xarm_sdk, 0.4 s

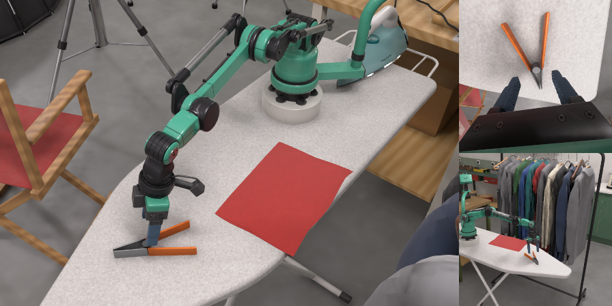R 397 -326 947, 3 -20 -98, 99 16 0, 50. Camera 941 -236 1622, -73 6 -68, 9 100 0
arm.set_servo_cartesian([397.4, -326.0, 946.7, -179.8, 11.9, 99.1])
arm.set_gripper_position(565)

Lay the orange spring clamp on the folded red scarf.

arm.set_servo_cartesian([398.5, -327.5, 938.9, -179.9, 11.8, 99.1])
